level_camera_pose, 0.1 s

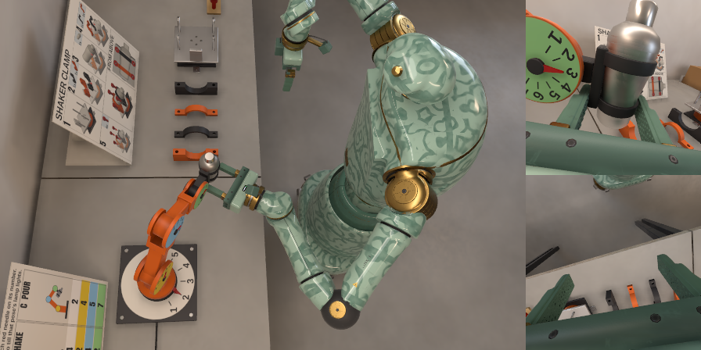R 178 1070 794, 0 100 0, -2 0 -100, 110. L -30 1127 488, -90 -1 44, 44 1 90, 56. Base. Camera 1310, 9 91 40, 99 -10 0
R544767448500600500498500400110 L493782372410499544544501590056 B500500500

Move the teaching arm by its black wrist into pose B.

L492781372410499544544501590038
